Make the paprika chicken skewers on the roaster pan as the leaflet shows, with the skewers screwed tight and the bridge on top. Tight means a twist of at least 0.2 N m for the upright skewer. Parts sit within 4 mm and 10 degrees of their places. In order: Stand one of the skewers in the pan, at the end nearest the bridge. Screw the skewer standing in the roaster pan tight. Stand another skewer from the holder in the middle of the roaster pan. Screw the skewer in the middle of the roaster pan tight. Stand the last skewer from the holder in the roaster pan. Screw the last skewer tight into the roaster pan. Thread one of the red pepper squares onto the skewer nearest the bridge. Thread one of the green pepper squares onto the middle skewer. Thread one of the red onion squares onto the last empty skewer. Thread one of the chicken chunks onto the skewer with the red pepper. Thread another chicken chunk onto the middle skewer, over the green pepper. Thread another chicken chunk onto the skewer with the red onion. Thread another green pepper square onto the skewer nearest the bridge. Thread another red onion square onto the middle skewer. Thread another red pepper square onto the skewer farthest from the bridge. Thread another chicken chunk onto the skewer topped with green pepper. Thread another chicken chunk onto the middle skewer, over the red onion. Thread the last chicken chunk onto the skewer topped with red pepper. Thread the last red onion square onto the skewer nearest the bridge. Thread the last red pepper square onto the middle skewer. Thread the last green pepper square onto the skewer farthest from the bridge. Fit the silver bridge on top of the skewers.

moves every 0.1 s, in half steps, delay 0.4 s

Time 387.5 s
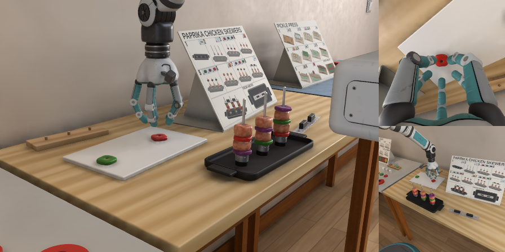C517 R482570489500600500417500555047t500469647i529491647m518525647r481525647l470491647e538445431

R503500499
R503508499
R503520499
R503534499
R502542501
R502538501
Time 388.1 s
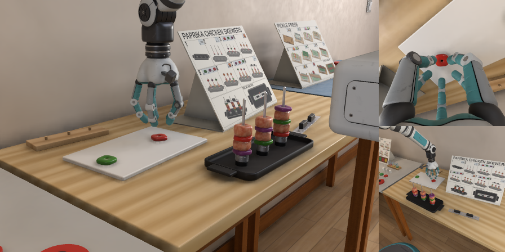C517 R482570489500600500417500555047t500469647i529491647m518525647r481525647l470491647e538445431

R502524501
R503510499
R503500499
hold
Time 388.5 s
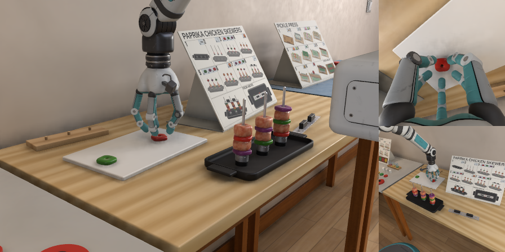C517 R482577489500600500417500555047t500469647i529491647m518525647r481525647l470491647e537449433

Rt500502500i498500500m499499500r501498500l502500500
Rt500505500i495501500m497496500r503496500l505501500
Rt500505500
Rt500505500i495502500m497496500r503496500l505502500
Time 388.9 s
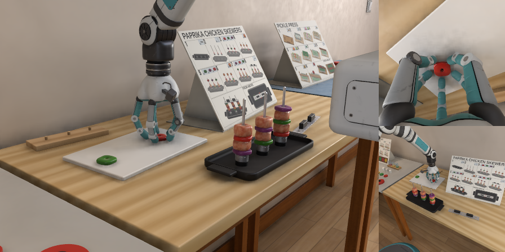C517 R482580489500600500417500555047t500469647i529491647m518525647r481525647l470491647e536451434

Rt500505500i495502500m497496500r503496500l505502500
Rt500505500i499500500m497496500r501499500l505502500
Rt500501500m497496500l501500500
Rt500502499i495502498m498497499r503496498l504501498
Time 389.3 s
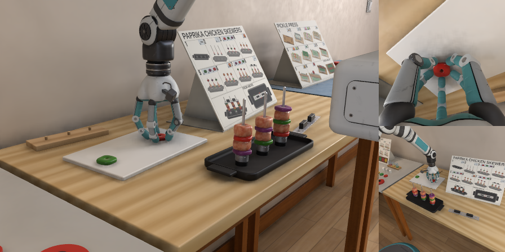C517 R482580489500600500417500555038t500473647i526492647m516522647r484522647l474491647e536451433

Rt500506497i490504496m495493496r506491496l508503496
Rl509503496
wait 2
R503492499
R503484499
R502468501
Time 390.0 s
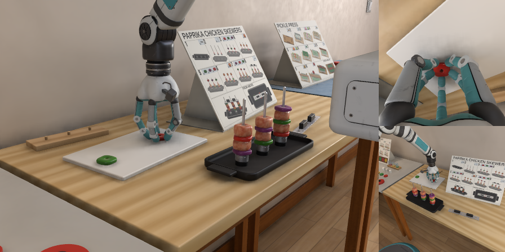C517 R482580489500600500417500555032t500477647i523492647m514519647r485520647l477492647e536451433

R502456501
R503456499
R503464499
R503480499
R502492501
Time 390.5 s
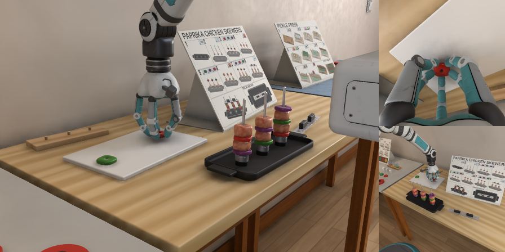C517 R482577489500600500417500555032t500477647i523492647m514519647r485520647l477492647e537449433

hold
hold
R515490495500496500500
R532480488500488500500
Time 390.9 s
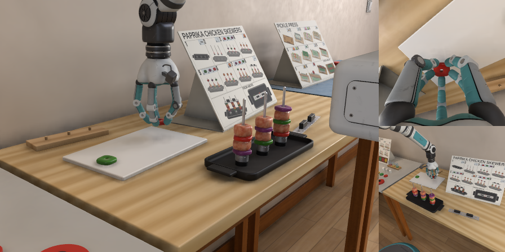C517 R482570489500600500417500555032t500477647i523492647m514519647r485520647l477492647e538444431

R556464480502480501500
R576452475500474500500
R588446471500470500500
R593446468500470500500
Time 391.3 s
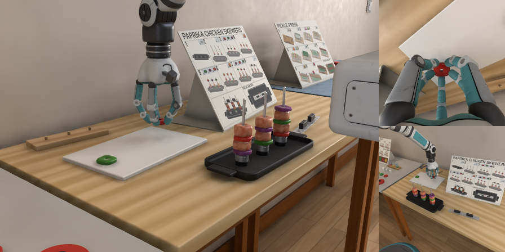C517 R483569489500600500416500554032t500477647i523492647m514519647r485520647l477492647e539444431

R594448467498472499500
R592448466499472497500
R592450464499472497500
R593452462501470498500
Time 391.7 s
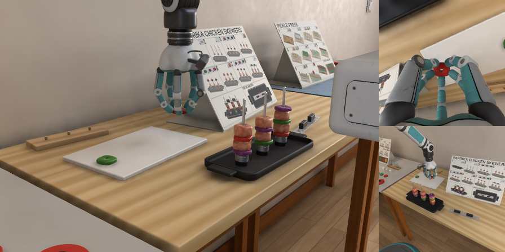C517 R497560484499600500408499538032t500477647i523492647m514519647r485520647l477492647e548430426

R595456463500466500500
R593458462498464499500
R583462467499466497500
R568468472499468497500
